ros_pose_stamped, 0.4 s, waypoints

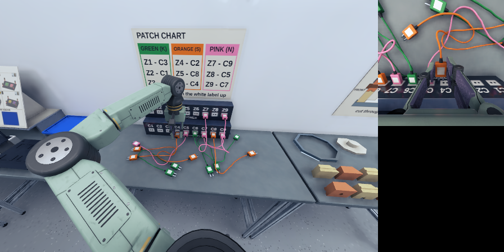R 664 221 936, 0 -1 -100, -20 98 -1, 24. Base. Camera 238 26 1359, 75 23 -62, 30 -95 0
pose: {position: {x: 0.6643, y: 0.2210, z: 0.9359}, orientation: {x: 0.102, y: -0.995, z: 0.004, w: 0.003}}
gripper: {position: 0.0239}
base: {forward: 0.0000, left: 0.0000, turn_left: 0.000}

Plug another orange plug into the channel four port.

pose: {position: {x: 0.6858, y: 0.2390, z: 0.9023}, orientation: {x: 0.107, y: -0.994, z: -0.001, w: 0.000}}
gripper: {position: 0.0001}
